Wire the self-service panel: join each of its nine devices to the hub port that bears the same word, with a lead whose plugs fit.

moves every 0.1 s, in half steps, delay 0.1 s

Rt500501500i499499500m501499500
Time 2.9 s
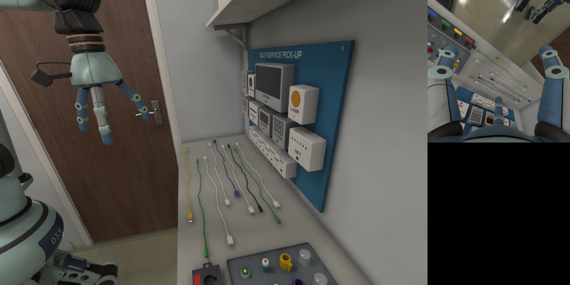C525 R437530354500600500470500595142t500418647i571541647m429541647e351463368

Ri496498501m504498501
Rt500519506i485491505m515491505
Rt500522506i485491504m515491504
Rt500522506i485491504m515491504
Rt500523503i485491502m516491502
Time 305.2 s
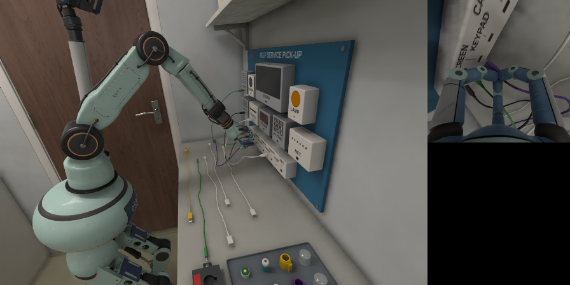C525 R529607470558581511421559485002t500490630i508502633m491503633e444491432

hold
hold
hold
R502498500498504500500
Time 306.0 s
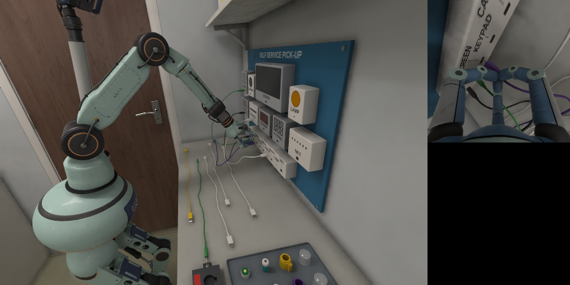C525 R530606470559581504420559488002t500490630i508502633m491503633e444492434

hold
hold
hold
hold
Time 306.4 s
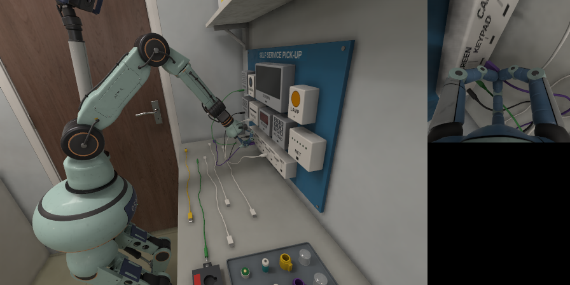C525 R530606470559581503420559489002t500490630i508502633m491503633e444492435

R502500500
R504500500
R504500500
R504500500
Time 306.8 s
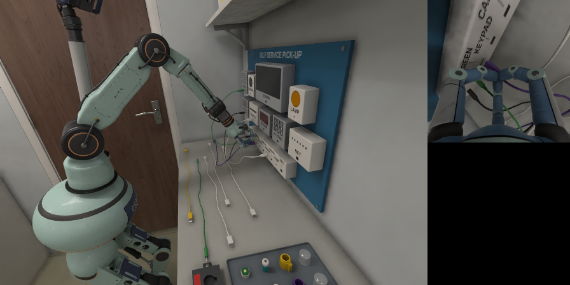C525 R531606470559581504420559489002t500490630i508502633m491503633e445492435

R504502500
R504502500
hold
hold
R502500500502500496500t500501500i493498496m507498496
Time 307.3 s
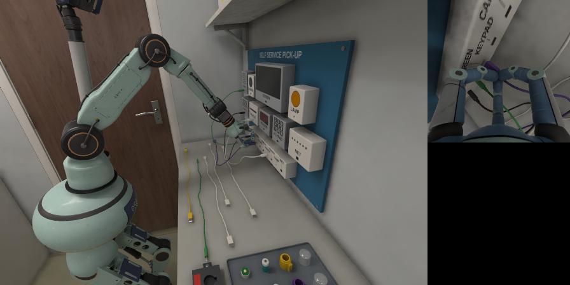C525 R531606470559581504420559489002t500490630i508503633m491503633e445493435

R504500500504500494500t500504498i489496493m511496493
R504500500506500496500t500505497i488495491m512495491
R504500500506500496500i487495491m513495491
R506500498504500494500t500504498
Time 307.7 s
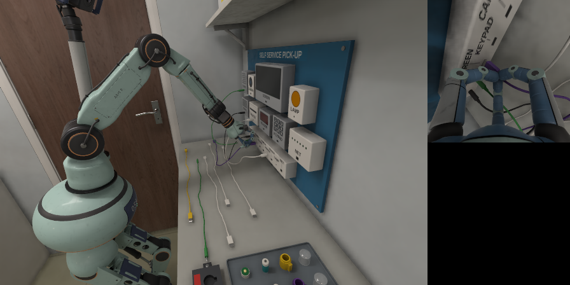C525 R532606470561579506422561491001t500492630i508503633m491503633e445492434

R506500500502500492500
R508500500502500492500i487494491m513494491
R508500500502500492500
hold
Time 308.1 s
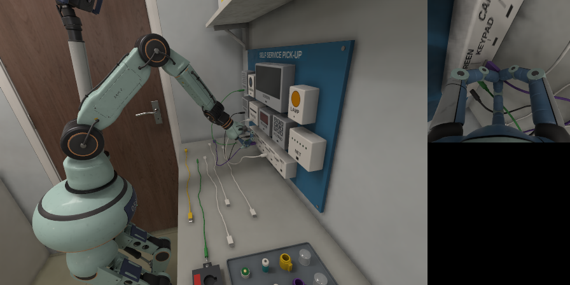C525 R532606470565576508425565492001t500492630i508503633m492504633e445493434

hold
R506498500
hold
Rt500505497i485493489m515493489
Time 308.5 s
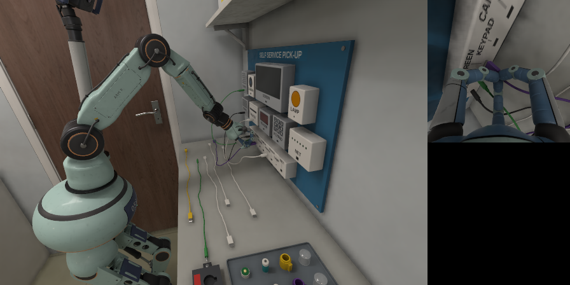C525 R532606470566575508426566492001t500492630i508503633m492504633e445492434

R508500500t500508494i481490484m519490484
R510500502t500509494
R512498502i480490483
R512498502m520490483
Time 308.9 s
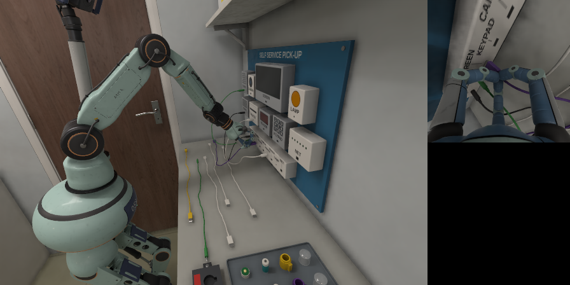C525 R532606471566575508426566492000t500493630i508504633m492504633e445493434

R514498502m520489483
R516498502
R516500500
hold
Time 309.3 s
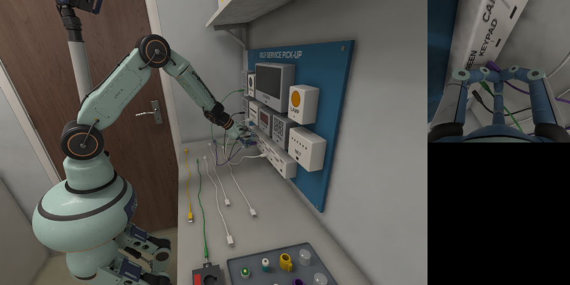C525 R533606471566575508425566492000t500494630i508504633m492504633e446493434

R512498502
hold
hold
R514498502
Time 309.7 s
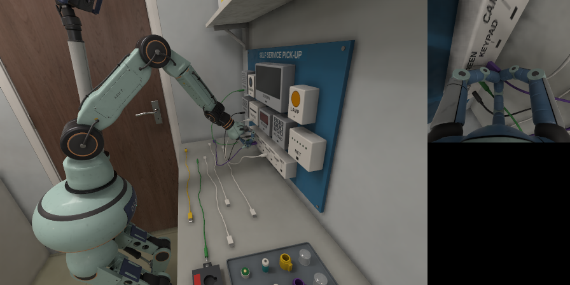C525 R534606471566575508426566492000t500494630i508504633m492505633e446493434

hold
R516498502
R518498502
hold
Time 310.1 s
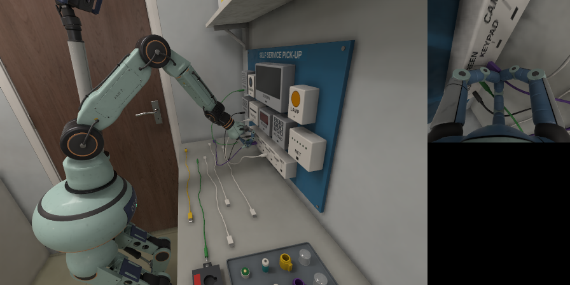C525 R534606471566575508425566492000t500495630i508505633m492505633e446493434

hold
R512498502i481489484m519489484
R510498502t500505496i482490486m517490486
R506500502t500504497i484490488m516490488
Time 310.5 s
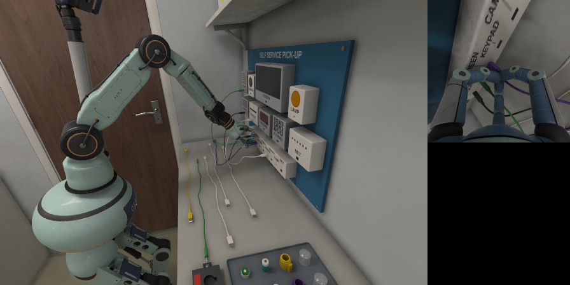C525 R534606471566575508425566492000t500495630i508505633m492505633e446493434

R504500500i485491489m515491489
R500500500t500503497m514492489
R498500500i486492490m514492490
R498500500t500504497i486493490m513493490
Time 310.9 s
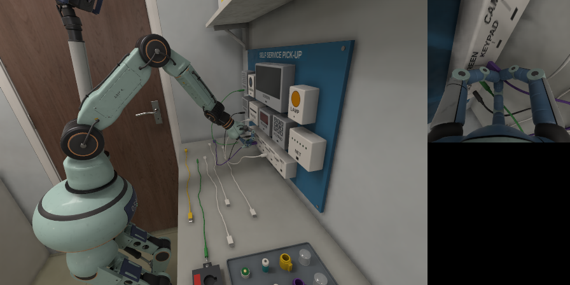C525 R533606471566575508426566492000t500493631i508503634m492503634e445493434

R496500500
Rm513494490
hold
Ri487495490m513495491
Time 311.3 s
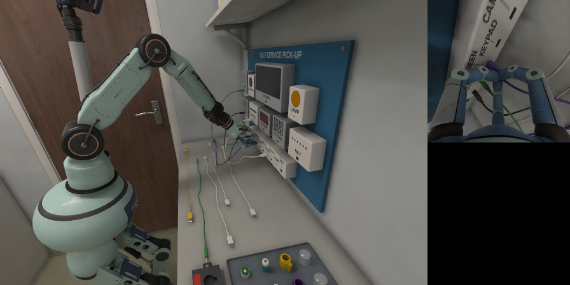C525 R533606471566575508426567492000t500492631i508502634m492502634e445493434

Rt500505497
R496496498
R484486492502502500500t500502498i491497493m509497493
R470472484502506500500t500497500i499502496m501502496
R458454464506514502500t500494501i505505498m496505498
R454448448508524504500i506505500m494505500
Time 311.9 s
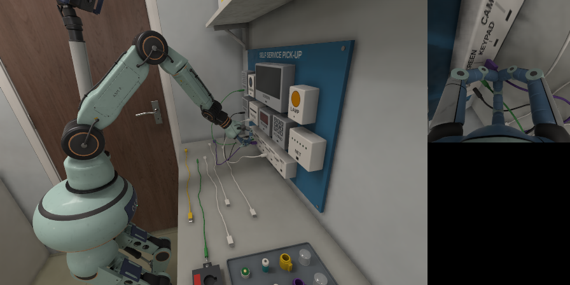C525 R530603469566575507426567494000t500491631i506502632m494503632e442489433

R455462438510530506500
R459480438508530508500
R478494462504520506500
R492498486
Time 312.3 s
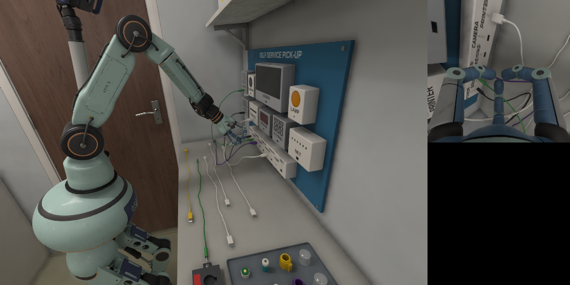C525 R520594455564577499424563515012t500486632i512507632m488507632e433479426

hold
hold
hold
R484508470502514506500t500493500i506503500m494503500
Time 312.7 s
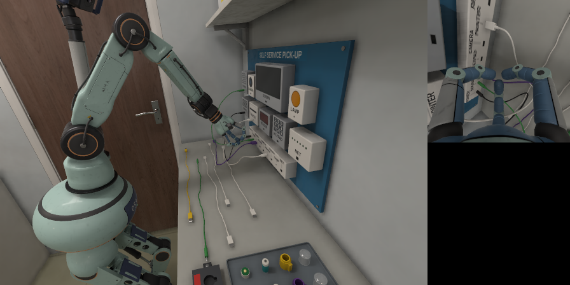C525 R519594455563578498424563516012t500486632i512507632m488507633e433479426

R467518440506528510500
R461520430506534510500i505503500
R463518430504534512500
R465518432504534512500
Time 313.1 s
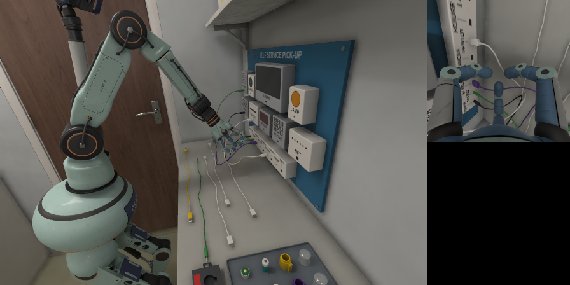C525 R513598442557582489425557534025t500479632i518510632m482510633e432477422

R465518432504536510500
R465516438502534510500
R467514442502534508500
R471514446504534508500
